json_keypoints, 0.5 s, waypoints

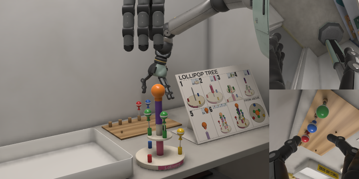R 514 -655 141, 30 9 -95, -91 32 -25, 55, tips 0 -38 145, 23 102 129, 0 35 146, -23 102 130. L 389 400 507, 0 0 -100, 0 -100 0, 126, tips 0 76 145, 23 -74 147, 0 -74 147, -23 -74 147. Base. Camera 315 1023 562, 16 -96 -23, -99 -15 -4
{"right": {"points": [477.8, -666.8, 254.9, 547.9, -667.7, 150.5, 479.3, -643.3, 131.3], "thumb": [0.0, -37.6, 144.7], "index": [23.0, 102.3, 129.3], "middle": [0.0, 35.3, 146.2], "ring": [-23.0, 101.9, 129.6]}, "left": {"points": [389.7, 400.2, 626.6, 389.5, 327.1, 506.7, 389.5, 473.2, 506.6], "thumb": [0.0, 75.7, 144.9], "index": [23.0, -74.1, 146.5], "middle": [0.0, -74.1, 146.5], "ring": [-23.0, -74.1, 146.5]}, "base": [0.0, 0.0, 0.000]}

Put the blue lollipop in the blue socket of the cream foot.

{"right": {"points": [482.9, -673.1, 239.5, 553.3, -675.2, 135.3, 484.5, -650.3, 115.8], "thumb": [0.0, -37.9, 145.0], "index": [23.0, 103.0, 129.5], "middle": [0.0, 35.7, 146.3], "ring": [-23.0, 102.1, 129.4]}, "left": {"points": [389.7, 400.8, 626.5, 389.6, 327.6, 506.6, 389.6, 473.7, 506.4]}, "base": [0.0, 0.1, 0.001]}
